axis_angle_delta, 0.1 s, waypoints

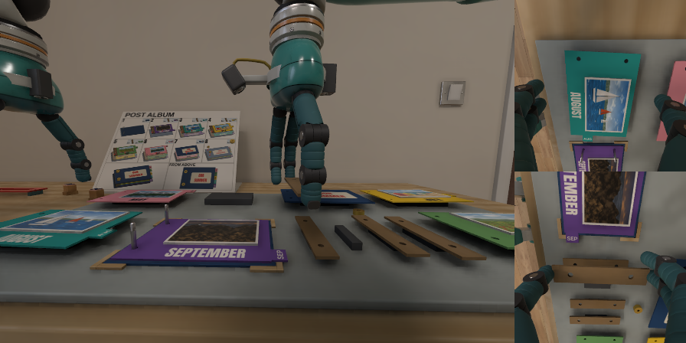R 411 -38 85, 2 0 -100, 100 9 2, 101, tips 0 -61 146, 12 53 148, -12 61 146. L 417 306 85, -1 0 -100, 100 -6 -1, 126, tips 0 72 145, 12 -71 146, -12 -71 147. Base. Head 1 6. Camera 187 2 118, 99 2 -10, 2 -100 0

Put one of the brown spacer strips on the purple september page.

right position: -0.2 5.8 0.3; rotation: 0.60 0.17 -0.78 0.3; gripper: 8.7; thumb: 0.0 0.6 0.1; index: 0.0 0.0 0.0; middle: 0.0 -0.8 0.1
left position: 0.0 0.0 0.0; rotation: 0.95 -0.07 0.32 0.2; gripper: 12.5; thumb: 0.0 0.0 0.1; index: 0.0 0.0 0.0; middle: 0.0 0.1 0.0
base: 0.0 0.0 0.0
head: 0.1 0.0
